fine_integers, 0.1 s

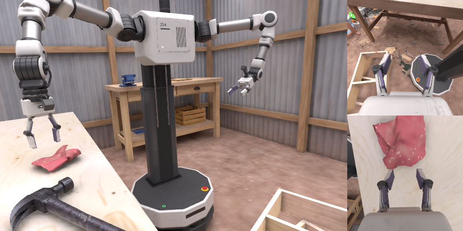R 409 -653 841, 0 0 -100, 34 -94 0, 56. L 339 252 887, 15 -89 -43, -99 -17 0, 70. Camera 1146 -615 1035, -84 49 -22, 51 86 -6
40942,-65314,84122,30930,5411,60,5573,33894,25238,88705,16794,-14146,10627,7007

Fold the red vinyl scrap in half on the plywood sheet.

41318,-64912,81808,30917,5414,93,5573,33901,25242,88700,16788,-14138,10622,7006
